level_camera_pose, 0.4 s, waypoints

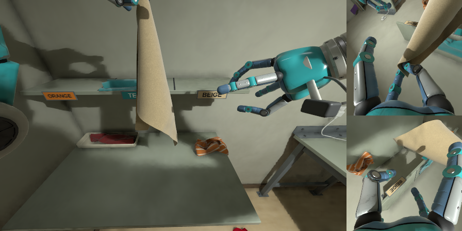R 154 102 255, -58 61 54, -20 -75 63, 50, tips 0 -32 123, 96 0 108, 0 31 123, -96 0 108. L -61 -73 304, 70 47 54, -38 88 -29, 0, tips 0 4 125, 75 0 122, 0 -5 127, -75 0 122. Base. Head 3 32. Camera 1293, 0 53 85, 100 0 0
R538525314442561554480425563050t500500500i500500500m500500500r500500500 L485482326570547554462588471000t500500500i500500500m500500500r500500500 B500500500 E500500

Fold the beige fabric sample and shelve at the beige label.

R534533316423548543493428569049i500500501 L485475326t500468472i501500499m500549455
